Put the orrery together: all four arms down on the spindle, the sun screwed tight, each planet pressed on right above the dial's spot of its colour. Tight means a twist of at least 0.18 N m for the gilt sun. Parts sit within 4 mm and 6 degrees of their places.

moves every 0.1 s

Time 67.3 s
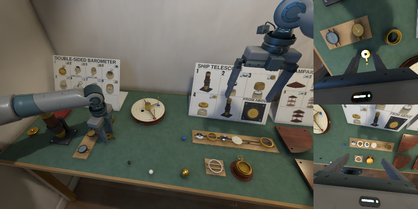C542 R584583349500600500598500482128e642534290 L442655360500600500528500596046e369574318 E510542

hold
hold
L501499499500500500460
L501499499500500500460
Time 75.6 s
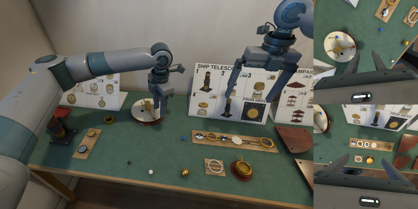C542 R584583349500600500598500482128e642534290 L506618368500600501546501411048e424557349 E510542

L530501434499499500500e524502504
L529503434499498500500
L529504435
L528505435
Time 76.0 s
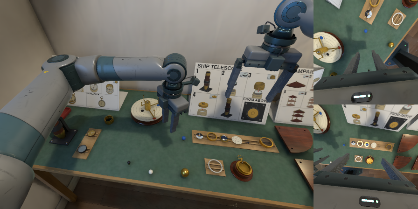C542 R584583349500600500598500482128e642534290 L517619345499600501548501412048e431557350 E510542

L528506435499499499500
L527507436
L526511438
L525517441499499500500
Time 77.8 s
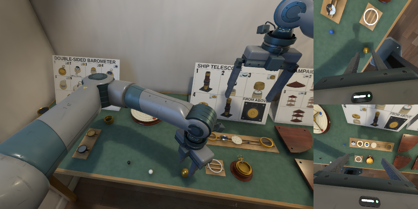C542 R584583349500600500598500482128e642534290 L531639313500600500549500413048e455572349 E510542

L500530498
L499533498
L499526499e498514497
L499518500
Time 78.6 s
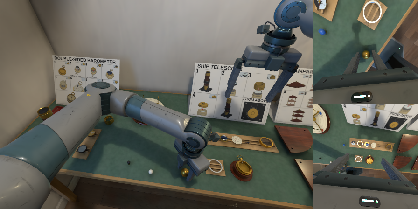C542 R584583349500600500598500482128e642534290 L531651313500600500549500413048e454579347 E510542

L499500499
L499500499500500500460
L499499499500500500460
L499499499500500500467
hold
L499498499
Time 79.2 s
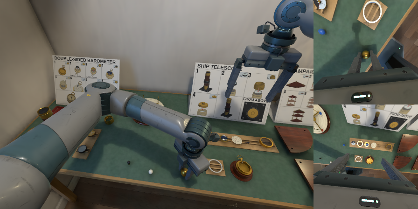C542 R584583349500600500598500482128e642534290 L531651312500600500549500413032e454580347 E510542

L499489499
L499478499
L499463500
L499454500
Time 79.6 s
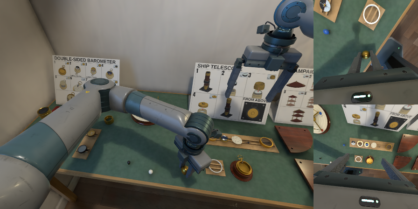C542 R584583349500600500598500482128e642534290 L531644312500600500549500413032e454576348 E510542

L499456500
L499466499
L499479499
hold
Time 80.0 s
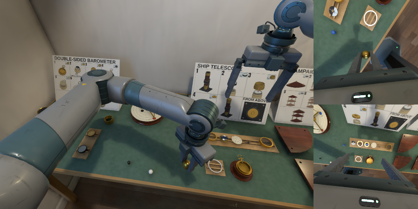C542 R584583349500600500598500482128e642534290 L531634313500600500549500413032e455569349 E510542

hold
hold
hold
L494498509500498500500
L489496521500497500500
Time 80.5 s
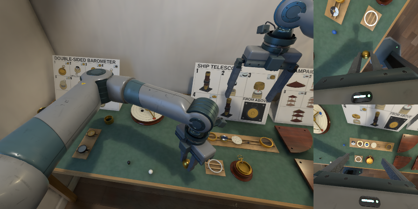C542 R584583349500600500598500482128e642534290 L530633314499600500550500413032e455568349 E510542

L482493538500494500500
L476490550500493499500
L472488559501492500500
L470488563501491500500
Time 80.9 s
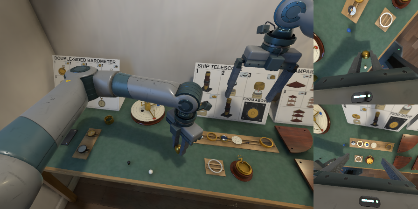C542 R584583349500600500598500482128e642534290 L524630330500600499556499417032e443566350 E510542

L470488565501491500500
L469489565501491500500e463488498
L469488564501491500500
L469488563501491500500
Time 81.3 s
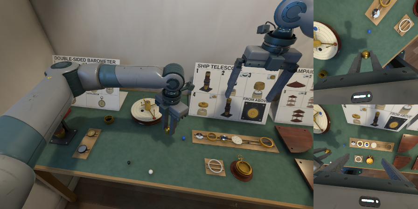C542 R584583349500600500598500482128e642534290 L514627351500600499564500423032e431562350 E510542

L469488563501491500500
L469488564501491500500
L469488564501491500500
L469488565501491500500
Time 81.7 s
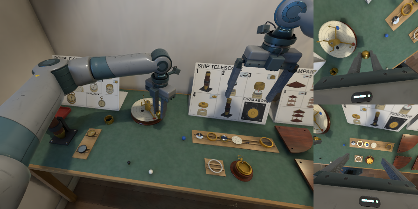C542 R584583349500600500598500482128e642534290 L506624369500600499571500429032e424560349 E510542

L469488564501491500500e494491499
L469489564501491500500e499490500
L470490562501492500500
L472493559501492500500
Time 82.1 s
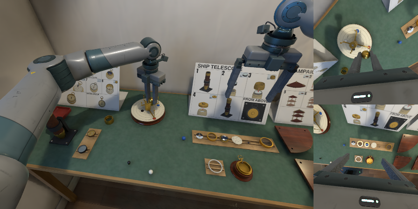C542 R584583349500600500598500482128e642534290 L496621392500600499578499437032e423557349 E510542

L476499549502493500500
L482506538502495500500
L489511522
L494512511
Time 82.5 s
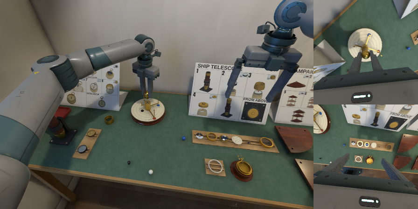C542 R584583349500600500598500482128e642534289 L491622404500600499581499441032e425557349 E510542

L498512503501499501500
L499511500
hold
L499503499500500500500
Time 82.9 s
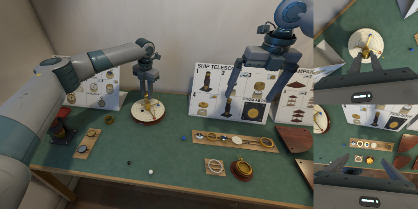C542 R584583349500600500598500482128e642534290 L490626405499600500582501442032e425559349 E510542

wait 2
L500499499
hold
L500502499
L501506499
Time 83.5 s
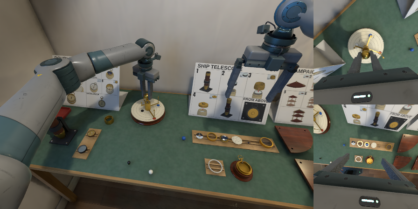C542 R584583349500600500598500482128e642534290 L490626405500600500581500442032e426559349 E510542

L501510499
L501511499
L500508499
hold
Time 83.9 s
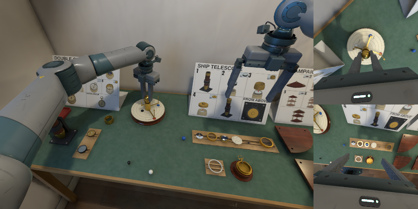C542 R584583349500600500598500482128e642534289 L490630405500600500581500442032e426561349 E510542

hold
hold
L500501499500523500500e503500500
L500501498500545500500
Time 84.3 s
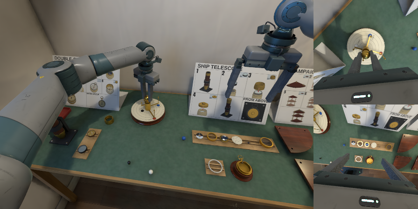C542 R584583349500600500598500482128e642534290 L490630405500600500575500434032e426561349 E510542

L500501499500564500500
L500501499500571500500e504499501
L500501499500574500500
L500501499500574500500
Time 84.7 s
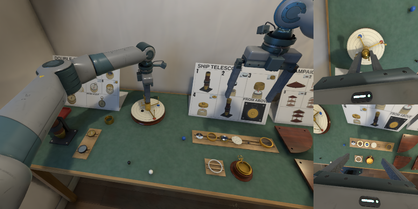C542 R584583349500600500598500482128e642534290 L491630405500600500508500400032e426561349 E510542

L500501499500575500500e502498500
L500501499500575500500
L500501499500575500500
L500501499500575500500
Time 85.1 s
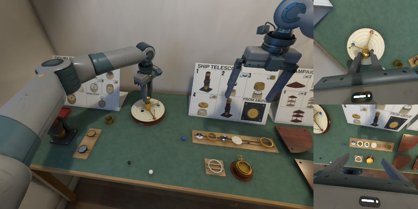C542 R584583349500600500598500482128e642534290 L491630405500600500433500426032e426560349 E510542

L500501499500575500500e504500501
L500501499500575500500
L500501499500574500500
L500501499500574500500e504500501
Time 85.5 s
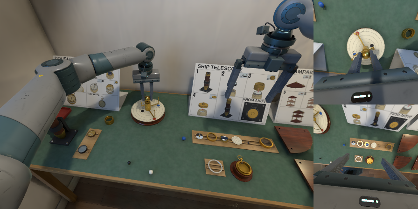C542 R584583349500600500598500482128e642535290 L491631405500600500400500498032e426560349 E510542

L500501500500575500500
L501501500500571500500
L501501500500552500500
L501501500500530500500
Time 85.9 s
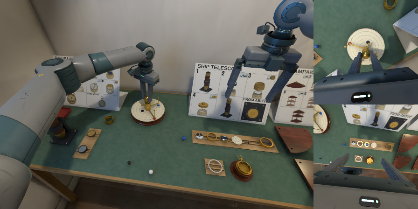C542 R584583349500600500598500482128e642534290 L491630405500600500420500560032e426560349 E510542

hold
hold
hold
hold
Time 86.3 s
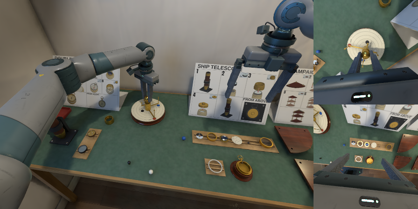C542 R584583349500600500598500482128e642534290 L491630405500600500427500568032e426560349 E510542

L501501499500500500514
L501501499500500500509
L500500499
hold
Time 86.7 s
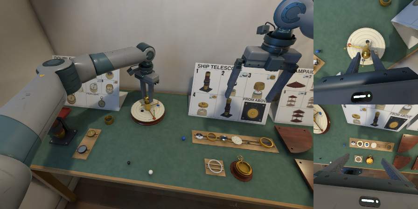C542 R584583349500600500598500482128e642534289 L491631405500600499427500568041e426560349 E510542

L498497499501489500500
L498498499501468500500e501498500
L499499499501448500500
L500499499500436500500
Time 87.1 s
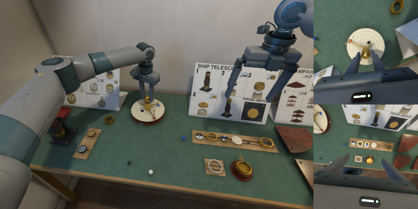C542 R584583349500600500598500482128e642534290 L491630405500600500408500538041e426559349 E510542

L500499499500432500500
L499499499500430500500e505502501
L499499499500430500500
L499499499500429500500
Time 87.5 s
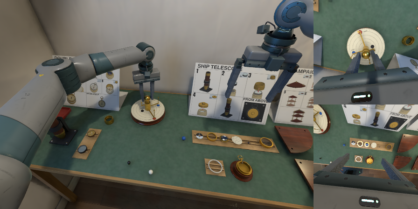C542 R584583349500600500598500482128e642534290 L491630405500600500407500463041e426560349 E510542

L499499499500429500500e503501500
L499499499500429500500
L499499499500430500500
L500499499500430500500
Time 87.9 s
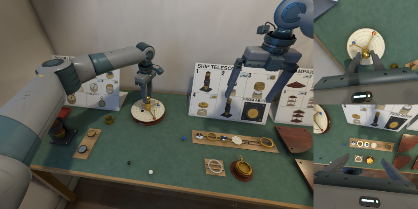C542 R584583349500600500598500482128e642534290 L491630405500600500451500413041e426560349 E510542

L500499498500430500500e504501501
L500499499500429500500
L499499499500429500500
L499499499500429500500
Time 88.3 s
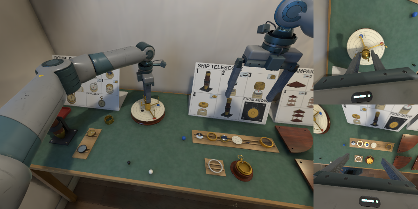C542 R584582349500600500598500482128e642534290 L491630405500600500536500407041e426560349 E510542

L499499498500430500500
L499499498500430500500e504501501
L499499498500430500500
L499499499500429500500
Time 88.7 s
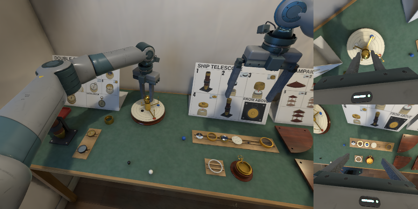C542 R584583349500600500598500482128e642534290 L491630405500600500591500459041e426561349 E510542

L499499499500429500500
L500500499500429500500
L500499499500430500500e506504501
L500499499500430500500
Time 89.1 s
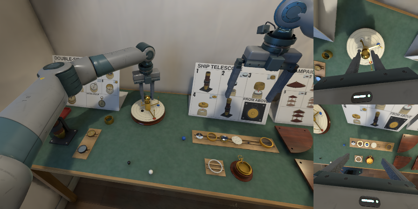C542 R584583349500600500598500482128e642534290 L491630405500600500597500526041e426562349 E510542

L499499499500430500500
L499499499500429500500e503501500
L499499499500429500500
L500499499500429500500
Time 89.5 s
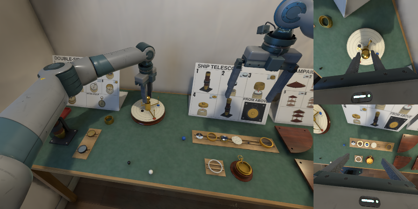C542 R584583349500600500598500482128e642534290 L491630405500600500541501591041e426563349 E510542

L500499499500430500500
L500499499501430500500
L500499499501441500500e503504500
L500499498501462500500
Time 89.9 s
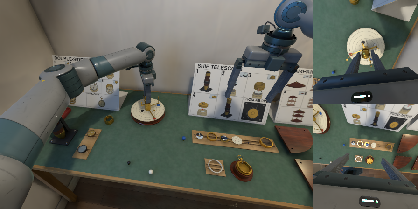C542 R584583349500600500598500482128e642534290 L491630405500600500471500596041e427564349 E510542

L499499499500481500500
hold
L499499499
hold
hold
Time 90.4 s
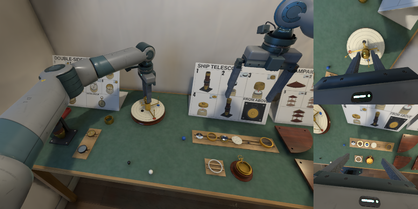C542 R584583349500600500598500482128e642534290 L491630405500600500461500592041e427564349 E510542

L500499499500522500460
L499499499500544499500
L499499499500561499500e501497500
L499499499500568499500
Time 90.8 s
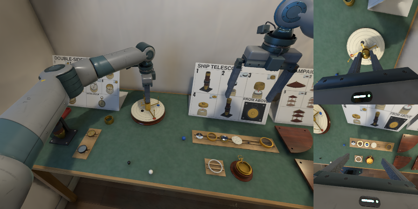C542 R584583349500600500598500482128e642534290 L491630405500600500496500600032e426564349 E510542

L499499499500570500500
L499499499500570500500
L500499499500570500500e504495501
L500499499500570500500
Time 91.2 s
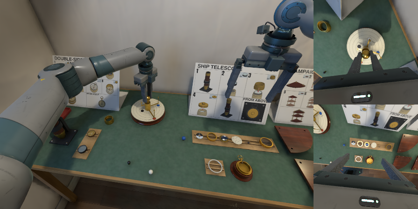C542 R584583349500600500598500482128e642534290 L491631405500600500559500581032e426563349 E510542

L500499500500571500500
L500499500500571500500
L500499500500571500500
L500499500500570500500e503496500
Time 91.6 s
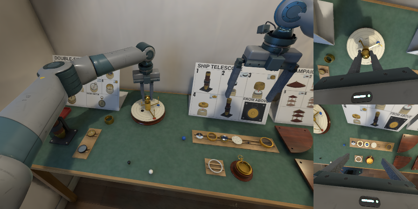C542 R584582349500600500598500482128e642534290 L491630405500600499600500506032e426562349 E510542

L500499500500570500500
L500499500500571499500
L501499500500571499500
L501499500501571499500
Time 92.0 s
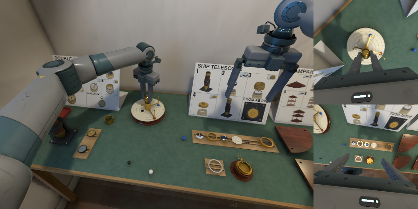C542 R584583349500600500598500482128e642534290 L490630405499600499575500434032e426561349 E510542

L501499500500570499500e504497501
L501499500500570499500
L501499499500571499500
L501499499500571499500
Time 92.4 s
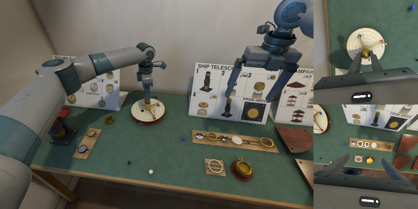C542 R584583349500600500598500482128e642534290 L490630405499600500507500400032e426560349 E510542

L501498499500571499500
L501498499500571500500e504497501
L501498499500571500500
L501498499500571500500
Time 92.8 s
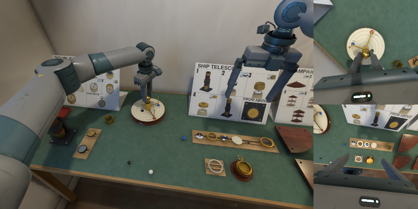C542 R584583349500600500598500482128e642534290 L490630405500600500434500425032e426560349 E510542

L501498499500570500500
L501498499500570500500e505499501
L501498498500570500500
L500498498500571500500
